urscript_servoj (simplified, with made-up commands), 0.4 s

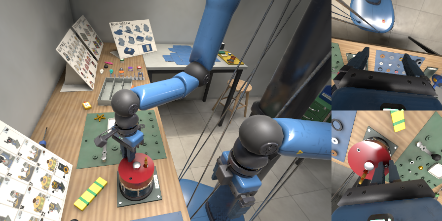R joints -32 5 93 0 -98 170, 405 -8 130, 0 0 -100, 68 -74 -1, 16. L joints -10 -47 141 0 -94 10, 159 202 192, 0 0 -100, 0 100 0, 94. Torso joints 845. Base. Camera 407 399 645, -22 -76 -61, -97 21 9
right: servoj([-0.5669, 0.0815, 1.6221, 0.0049, -1.7062, 2.9650])
right: rq_move(211)
left: servoj([-0.1747, -0.8171, 2.4561, -0.0001, -1.6392, 0.1746])
left: rq_move(0)
set_torso([0.845])
set_base([0.000, 0.000, 0.0000])

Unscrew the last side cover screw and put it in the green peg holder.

right: servoj([-0.5734, 0.0799, 1.6246, -0.0035, -1.7063, 2.9704])
right: rq_move(254)
left: servoj([-0.1761, -0.8160, 2.4558, -0.0002, -1.6404, 0.1760])
